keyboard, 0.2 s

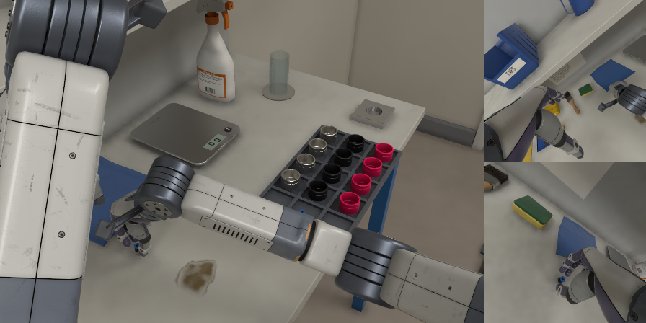R -204 683 595, 0 100 0, -71 0 70, 22, tips 15 29 124, 24 67 125, 7 67 125, -10 40 66, -21 39 60. L -205 341 395, 0 100 0, 84 0 -54, 96, tips 15 12 123, 21 -106 124, 4 -106 125, -13 -107 122, -28 -104 102. Camera 709, -1 64 77, 100 2 0

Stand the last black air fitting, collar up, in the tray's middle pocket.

R> f4 x4 index 0 -1 0 middle 0 -1 0 little 1 0 -1
